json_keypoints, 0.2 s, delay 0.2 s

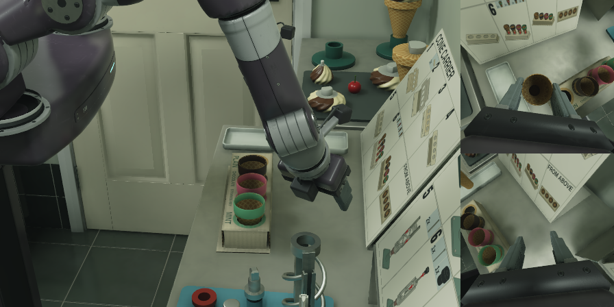R 542 -103 144, 27 50 -82, 88 -48 -1, 52. L 463 233 135, 47 -34 -81, -60 -80 -1, 55. Base. Camera 491 -1043 777, -10 85 -51, 99 10 -3
{"right": {"points": [509.7, -163.9, 241.9, 510.7, -85.9, 143.7, 574.0, -120.7, 143.4]}, "left": {"points": [405.8, 274.4, 232.0, 440.0, 203.1, 134.2, 485.3, 263.0, 135.2]}, "base": [0.0, 0.0, 0.000]}

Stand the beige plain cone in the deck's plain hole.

{"right": {"points": [509.6, -163.7, 242.0, 510.7, -85.8, 143.8, 574.0, -120.7, 143.5]}, "left": {"points": [385.3, 248.9, 228.1, 398.3, 171.4, 130.4, 457.0, 214.3, 131.3]}, "base": [0.1, 0.0, 0.000]}
